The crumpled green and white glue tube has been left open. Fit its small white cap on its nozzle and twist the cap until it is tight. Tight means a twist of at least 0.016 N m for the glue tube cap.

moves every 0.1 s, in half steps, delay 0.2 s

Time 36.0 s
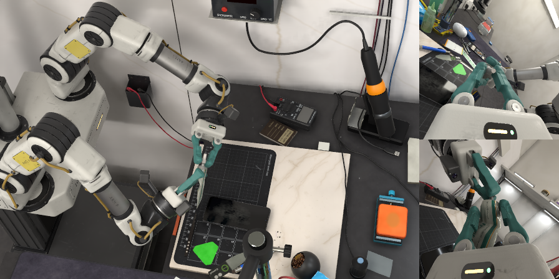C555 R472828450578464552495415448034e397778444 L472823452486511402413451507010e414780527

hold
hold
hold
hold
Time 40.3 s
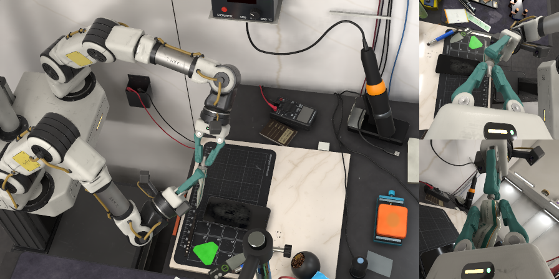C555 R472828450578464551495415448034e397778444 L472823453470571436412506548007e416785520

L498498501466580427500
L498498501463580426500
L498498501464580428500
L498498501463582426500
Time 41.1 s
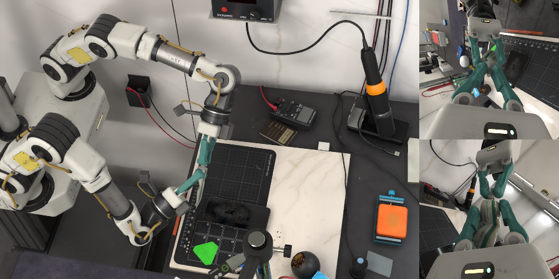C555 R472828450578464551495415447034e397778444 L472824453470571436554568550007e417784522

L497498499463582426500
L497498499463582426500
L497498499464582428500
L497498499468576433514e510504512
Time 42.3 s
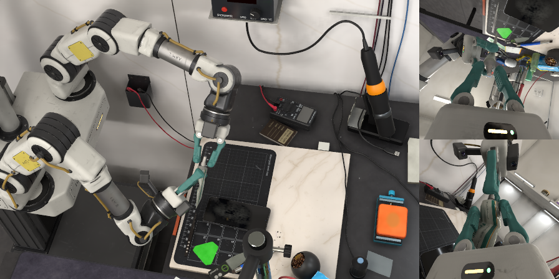C555 R472828450578464552495415448034e397778444 L472824453470571436595525483018e419784525

L499498503536416572500
L497498502534418573500
L498498501534418573500
L498500501535418575500
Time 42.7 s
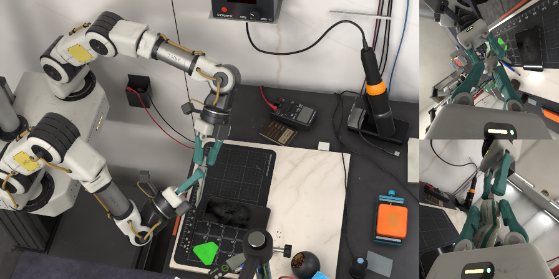C555 R471828450578464552495415448034e397778444 L472823453470571436562565544018e417784523

L498498501536418572500
L497498502534424569500
L497498502521452543500
hold
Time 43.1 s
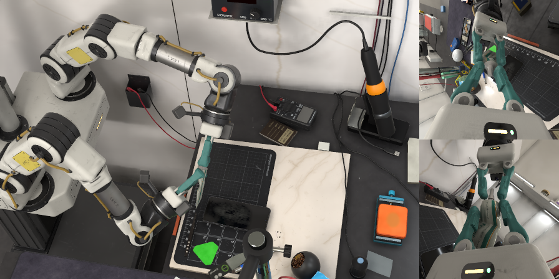C555 R471828450578464552495415448034e397778444 L472824453470571436482562577018e417784521

hold
L499498503499500498482
hold
L498498501500500500500
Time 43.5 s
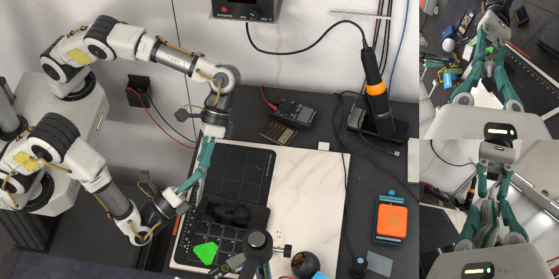C555 R472828450578464552495415448034e397778444 L472824453470571436478560577017e416784521

L498498501
hold
hold
L498496501497506495500
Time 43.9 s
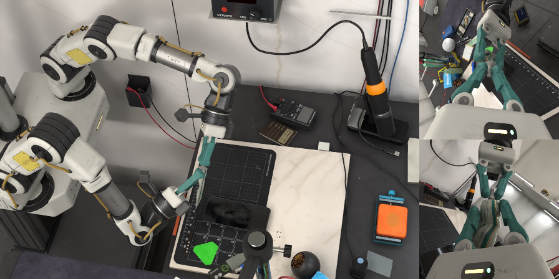C555 R472828450578464551495415448034e397778444 L472824453470571436478560577007e417784521

L498496501486532471500
L498498501472562444500
L498498501465578429500
L498498501463582426500
L498498501464582428500
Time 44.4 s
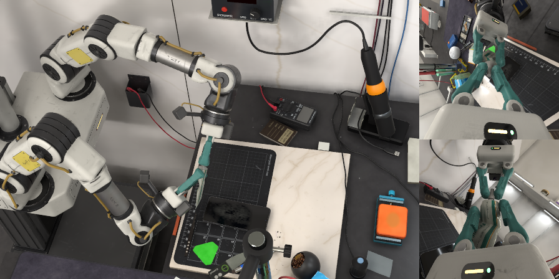C555 R472828450578464551495415447034e397778444 L472824453470571436528570566007e417784522

L498498501464582428500
L498496501464580428500
L498496501463582426500
L497496502464582428500e509502513
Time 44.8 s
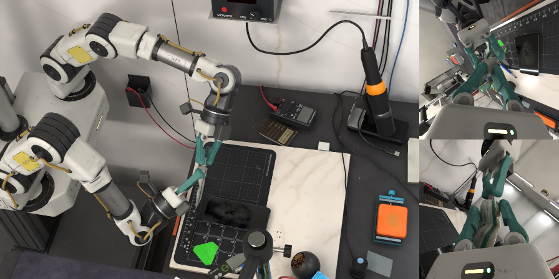C555 R472828450578464551495415447034e397778444 L472824453470571436586549514007e418784523

L498498501466576431500
L498498501479548457500
L498496501491520482500
hold
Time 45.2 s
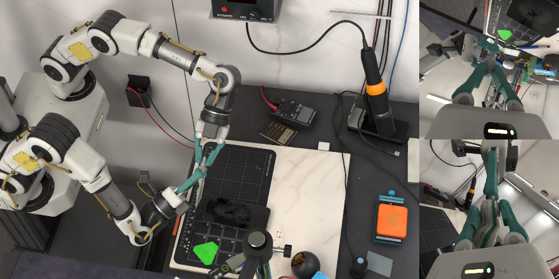C555 R472828450578464551495415447034e397778444 L472824453470571436593506464007e419784525

hold
L497498502493516486500
L497498502486532471500
L498496501483536468500
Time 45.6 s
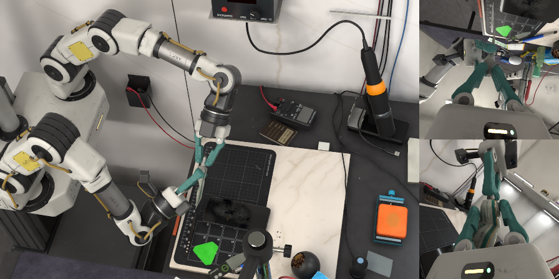C555 R471828450578464551495415447034e397778444 L472824453470571436591502459007e419784526

L498496501486532471500
R498498501500500500500 L498498501500500500500
hold
hold
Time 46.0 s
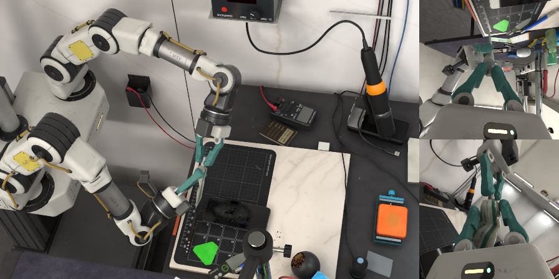C555 R471828450578464551495415448034e397778444 L472824453470571436578479441007e419784526

hold
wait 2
L498498504497504495500
L498498504496508491500
L498498501498508494500
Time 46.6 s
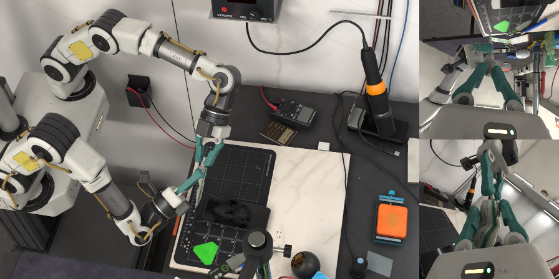C555 R471828450578464551495415447034e397778444 L472824453470571436582485445007e419784526

L498498501499504498500
hold
hold
L497498502499500498522
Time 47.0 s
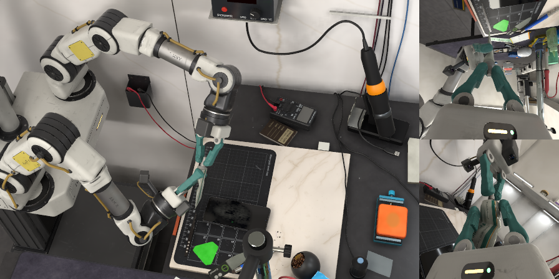C555 R471828450578463551495415448034e397778444 L472824453470571436579482442007e419784526

hold
hold
hold
hold
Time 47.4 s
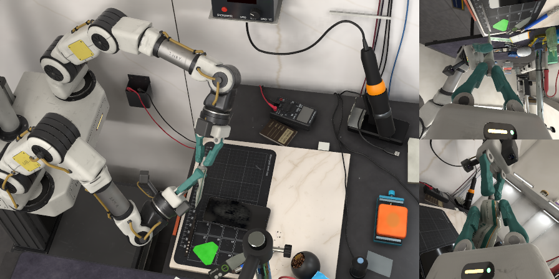C555 R471828450578463551495415448034e397778444 L472824453471571436580481442007e419784526

hold
R497500499 L499498503
R495512489 L502494506
R496522476507506503500 L502490511
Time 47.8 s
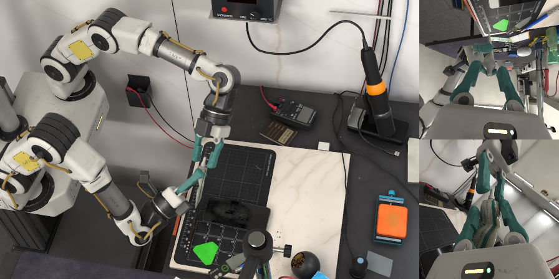C555 R471828450578464551495415447034e397778444 L472824453471571436579481442029e419784526

R520514468527522508500 L504484514
R549496470549538516500 L504478517
R566486473559548521500 L504474517
R572482474562552521500 L503472512
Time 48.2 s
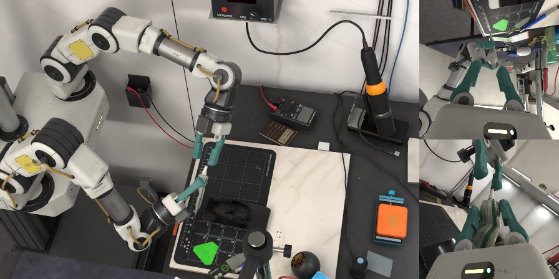C555 R474831444584461539493422438034e399780443 L473822455471571436579481442029e419783527

R568482476562552521500 L502472506
R568486476563552523500 L499472503
R566500476563552523500 L497470502
R565514479563552523500 L497470502
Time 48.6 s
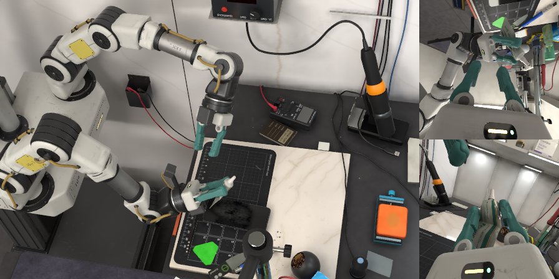C555 R490828439594468491476453415034e397778447 L474816457471571436579481442029e419784527

R563534482565550522500 L499472503
R561550484565550522500 L499472503
R561560486565550522500 L497470502
R559562487565548522500 L497470502
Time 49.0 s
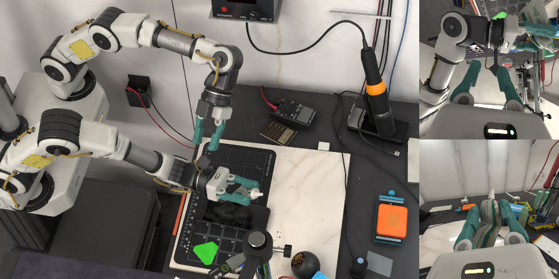C555 R504832434586496449449486415034e403782450 L474810457471571436579481442029e420784527

R560564489564546520500 L498470501
R560566489558542519500 L498472501
R554582481543530515500 L498472501
R544594473522514507500 L497470502
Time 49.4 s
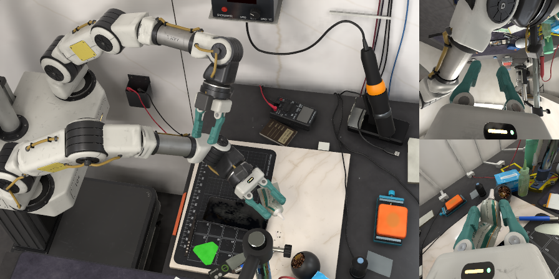C555 R517846430561536430422510438034e416799451 L474804457471571436579481442029e421786526

R534586472508504502500 L497472502
R524564482502500499500 L497476502
R514538488 L495480503
R507520496 L495486503
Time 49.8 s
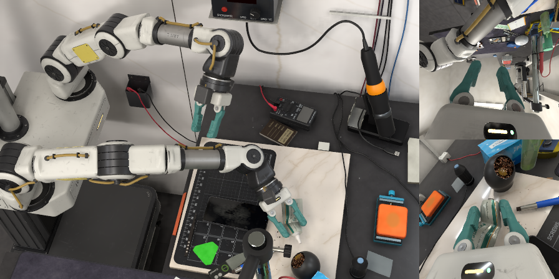C555 R526864425551550430415514448034e424821453 L475799458471571436579481442029e423789525

R502506499
L496498501
hold
hold
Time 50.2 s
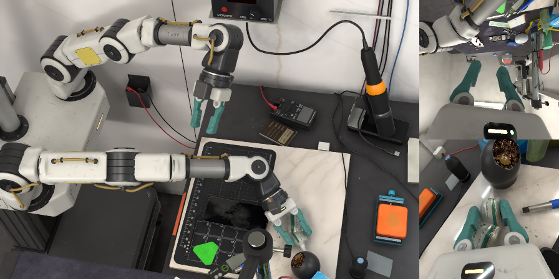C555 R528868424551549430416514448034e424826455 L474796458471571436579481442029e425791524

R496498501500500500515
R496498501500500500511
hold
hold
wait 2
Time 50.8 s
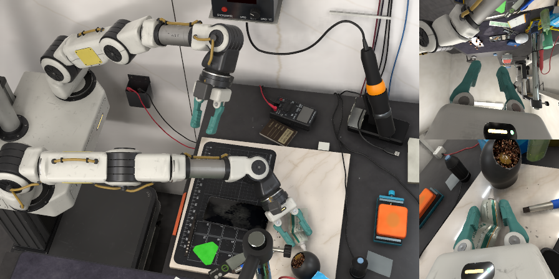C555 R528868424551549430416514448046e424826455 L474796458471571436579481442029e425791524

R497494502
R488472510
R474446522500500500505
R460424534
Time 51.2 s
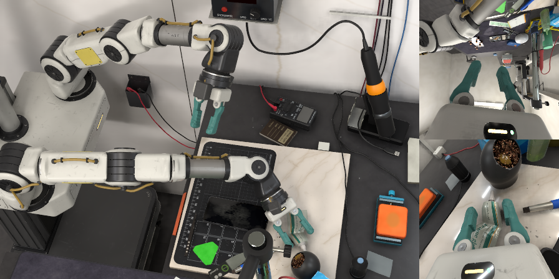C555 R528867425552549430416514448045e424823454 L475796458470571436579481442029e425791524

R457418543
R468442531
R486476514
L498500501
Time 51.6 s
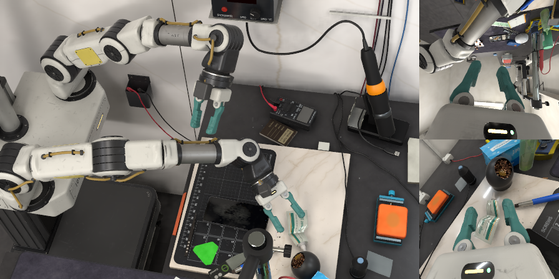C555 R521853431552549430416514448050e419805452 L474796458470571436579481442029e425791524

R498498501
hold
hold
hold
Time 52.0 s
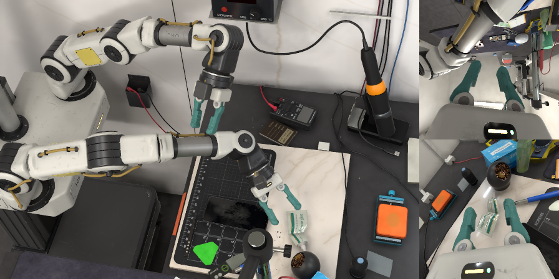C555 R520852432551550430416514448050e419805452 L474796458470571436579481442029e425791524

hold
hold
hold
hold
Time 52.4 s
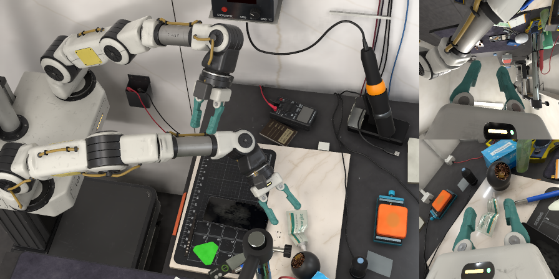C555 R520852432551550430416514448050e419805452 L474796458471571436579481442029e425791524

hold
hold
hold
hold
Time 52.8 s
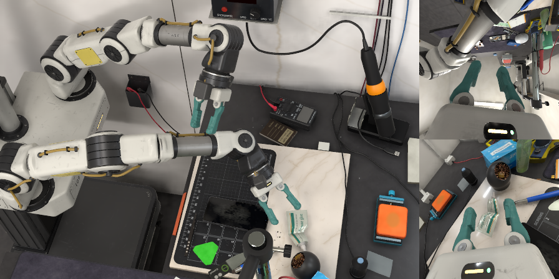C555 R520852432551550430416514448050e419805452 L474796458471571436579481442029e425791524

done
